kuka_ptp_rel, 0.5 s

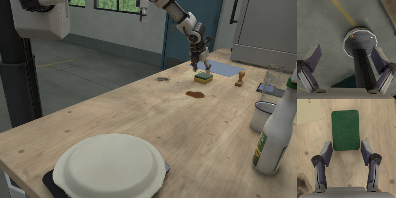R joints 107 6 55 41 -33 -76, 799 -235 66, 43 34 -83, 63 -78 1, 58. L joints 146 0 98 0 -48 0, 564 248 228, 0 0 -100, 0 -100 0, 96. Torso joints 730. Camera 347 -1163 346, 19 89 -42, 98 -17 8

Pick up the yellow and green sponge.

R: PTP_REL {A1 -0.49, A2 0.02, A3 -0.93, A4 0.53, A5 -0.73, A6 -0.41}
L: PTP_REL {A1 -0.07, A2 0.00, A3 -0.09, A4 0.00, A5 -0.05, A6 0.01}
